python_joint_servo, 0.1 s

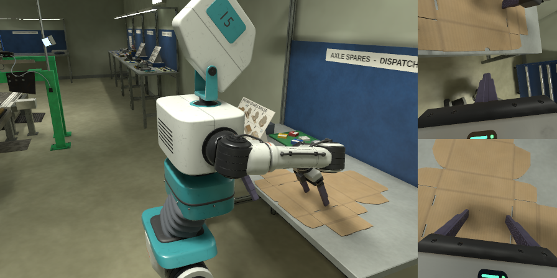R joints 83 6 -107 76 58 -65 82, 586 9 19, 47 1 -88, 2 -100 0, 110. L joints 60 63 -95 136 49 -42 84, 327 85 28, 23 -56 -80, -1 -82 57, 0. Torso joints 362. Base. Camera -296 -893 700, 36 87 -34, 92 -39 0
right.servo_j([1.446, 0.112, -1.859, 1.333, 1.009, -1.128, 1.426])
right.gripper.move(0.110)
left.servo_j([1.040, 1.101, -1.655, 2.365, 0.861, -0.730, 1.467])
left.gripper.move(0.000)
torso.move(0.362)
base.move(0.000, 0.000, 0.000)

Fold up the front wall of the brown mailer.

right.servo_j([1.437, 0.224, -1.862, 1.454, 1.035, -1.151, 1.429])
left.servo_j([0.893, 1.069, -1.632, 2.367, 0.546, -0.741, 1.639])
